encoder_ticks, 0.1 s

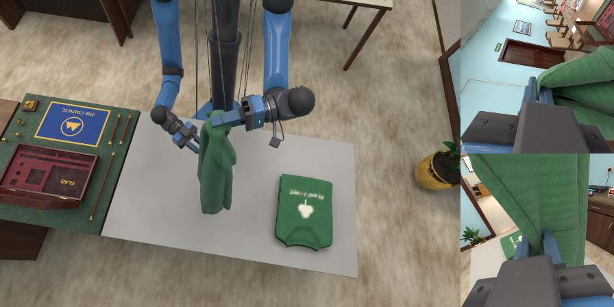R joints -6 13 105 64 -63 -54, 604 20 443, 50 86 -14, 87 -50 0, 24. L joints 8 59 93 75 -89 -114, 668 78 793, 37 -92 -11, -8 9 -99, 7. Torso joints 803. Base. Camera 997 134 1396, -39 -1 -92, -13 99 4
1977,2192,3240,2772,1333,1437,24,2136,2723,3109,2896,1033,746,7,803,0,0,2048

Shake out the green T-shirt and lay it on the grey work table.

1976,2193,3238,2772,1334,1437,0,2136,2723,3110,2896,1034,746,6,803,0,0,2048
